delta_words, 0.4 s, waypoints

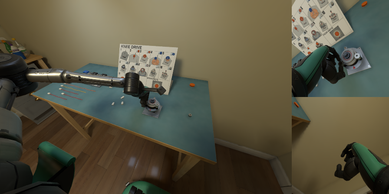R 555 321 120, 54 71 45, 8 -58 81, 15, tips 17 26 107, 17 68 108, 6 43 74, -10 40 66, -21 39 60. L -20 385 372, -1 100 0, -24 -1 -97, 6, tips 17 -32 106, 19 -62 107, 6 -44 67, -9 -40 59, -21 -40 54. Base. Head 22 36. Camera 453, -3 68 74, 100 5 0

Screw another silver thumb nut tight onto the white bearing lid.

R right 0 close 1t500500500i500499500m500500499r500500500l500500500 L left 1 up 1 near 2 tipaway 1 ccw 55t500500500i501500500m500500500l500500500
